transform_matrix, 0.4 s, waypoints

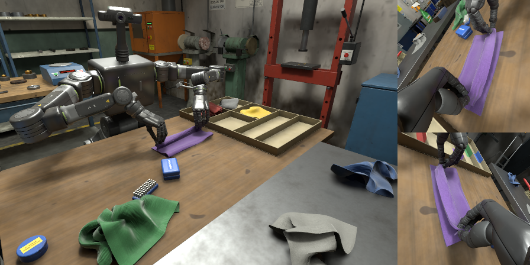R 438 -95 847, 4 3 -100, 68 73 5, 0, tips 13 42 124, 21 55 126, 3 57 127, -13 48 121, -27 49 109. L 447 128 847, 3 -4 -100, -69 72 -5, 0, tips 16 -45 122, 17 -60 127, 3 -53 125, -12 -49 122, -28 -51 109. Base. Camera 1167 -585 1272, -64 64 -42, 71 70 -2
right matrix: -0.733 0.679 0.039 0.438 0.680 0.732 0.035 -0.095 -0.005 0.052 -0.999 0.847; gripper: 0.000; thumb: 0.013 0.042 0.124; index: 0.021 0.055 0.126; middle: 0.003 0.057 0.127; ring: -0.013 0.048 0.121; little: -0.027 0.049 0.109
left matrix: -0.724 -0.690 0.033 0.447 -0.690 0.723 -0.035 0.128 0.001 -0.048 -0.999 0.847; gripper: 0.000; thumb: 0.016 -0.045 0.122; index: 0.017 -0.060 0.127; middle: 0.003 -0.053 0.125; ring: -0.012 -0.049 0.122; little: -0.028 -0.051 0.109
base: 0.000 0.000 0.000

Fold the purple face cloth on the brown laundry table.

right matrix: -0.732 0.680 0.038 0.459 0.681 0.732 0.034 -0.095 -0.005 0.051 -0.999 0.870; thumb: 0.017 0.054 0.119; index: 0.020 0.044 0.122; middle: 0.004 0.050 0.123
left matrix: -0.724 -0.689 0.033 0.467 -0.690 0.723 -0.035 0.128 0.000 -0.048 -0.999 0.872; thumb: 0.019 -0.070 0.110; index: 0.019 -0.038 0.118; middle: 0.004 -0.046 0.121
